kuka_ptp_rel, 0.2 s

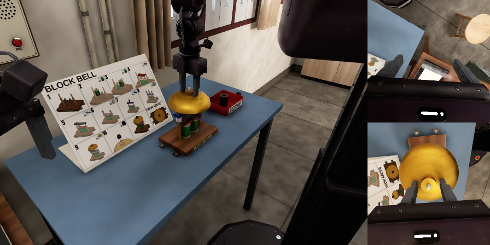R joints 95 37 -120 116 -64 -8 100, 381 -141 1021, 0 0 -100, -91 41 0, 46. L joints -32 124 12 100 -60 24 120, 451 441 1157, 0 0 -100, 0 100 0, 110. Torso joints 921. Base. Camera 180 572 1382, 25 -79 -56, -96 -29 0

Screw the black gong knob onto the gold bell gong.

R: PTP_REL {A1 2.00, A2 0.79, A3 1.42, A4 1.59, A5 -2.07, A6 1.85, A7 0.75}
L: PTP_REL {A1 0.06, A2 -0.04, A3 -0.04, A4 0.04, A5 -0.02, A6 -0.03, A7 -0.02}
